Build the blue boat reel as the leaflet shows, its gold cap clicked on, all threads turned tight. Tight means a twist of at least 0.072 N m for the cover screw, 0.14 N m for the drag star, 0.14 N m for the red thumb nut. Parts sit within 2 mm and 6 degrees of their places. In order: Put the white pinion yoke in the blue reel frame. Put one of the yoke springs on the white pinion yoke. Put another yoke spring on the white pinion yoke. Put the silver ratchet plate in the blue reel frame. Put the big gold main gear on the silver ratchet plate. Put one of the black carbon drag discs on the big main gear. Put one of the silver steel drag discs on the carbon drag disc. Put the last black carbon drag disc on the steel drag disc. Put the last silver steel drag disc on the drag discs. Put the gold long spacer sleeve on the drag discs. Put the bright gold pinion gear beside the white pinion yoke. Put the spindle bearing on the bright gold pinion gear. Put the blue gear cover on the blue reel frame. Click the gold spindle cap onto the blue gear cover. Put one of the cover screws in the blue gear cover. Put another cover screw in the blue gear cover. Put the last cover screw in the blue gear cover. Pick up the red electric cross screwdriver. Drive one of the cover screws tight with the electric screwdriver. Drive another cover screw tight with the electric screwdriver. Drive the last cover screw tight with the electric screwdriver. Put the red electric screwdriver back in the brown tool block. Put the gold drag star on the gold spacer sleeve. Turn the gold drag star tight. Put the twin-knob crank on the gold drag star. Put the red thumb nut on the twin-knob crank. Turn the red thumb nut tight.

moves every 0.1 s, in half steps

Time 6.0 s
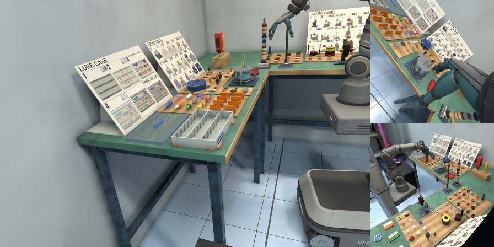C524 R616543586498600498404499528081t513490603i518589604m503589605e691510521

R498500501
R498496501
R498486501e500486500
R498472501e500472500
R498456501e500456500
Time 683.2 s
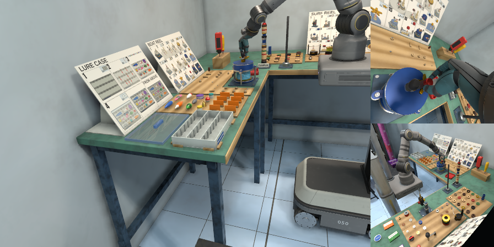C524 R574561602497600500470499595009t513525604i513555605m506538553e652478555

Rt501498500i500501500
Rt501492500i500506500m500499502
Rt500492500i500508500m500499505
Rt500495500i500508500
Rt499498500i500502500m499500505
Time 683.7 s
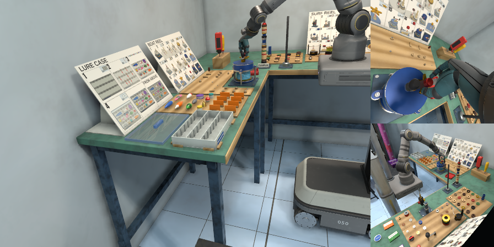C524 R574562602497600500470499595020t513518604i513562605m506537557e652478555

R499494503i500498500m499500505
R498474501
R496452501t500496500i500503500
R496426501t500490500i500510500
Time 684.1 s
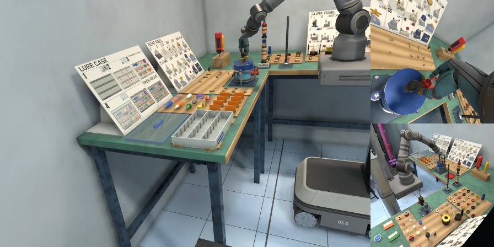C524 R574559602497600500470499595020t513517604i513561605m505537562e653477555

R497414502t500486500i500514500m500500501
R499416503
R499430503
R499454503
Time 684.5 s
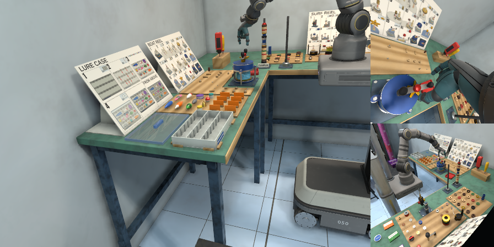C524 R574546602497600500470499595039t513504604i513575605m505537562e657475556

hold
hold
hold
hold
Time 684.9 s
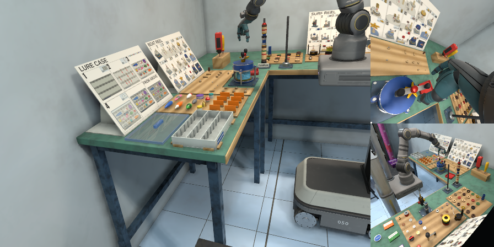C524 R574543602497600500470499595041t513503604i513575605m505537562e658475557

hold
hold
hold
hold
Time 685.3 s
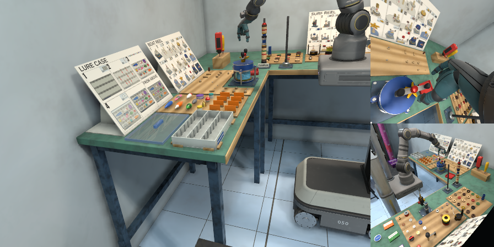C524 R574543602497600500470499595041t513503604i513575605m505537562e658475557

hold
hold
hold
hold
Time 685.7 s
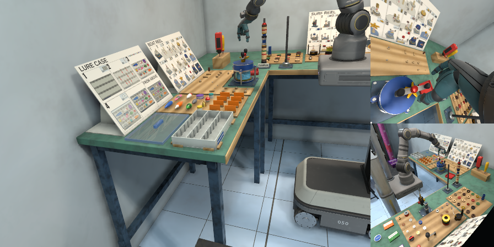C524 R574543602497600500470499595041t513503604i513575605m505537562e658475557

done
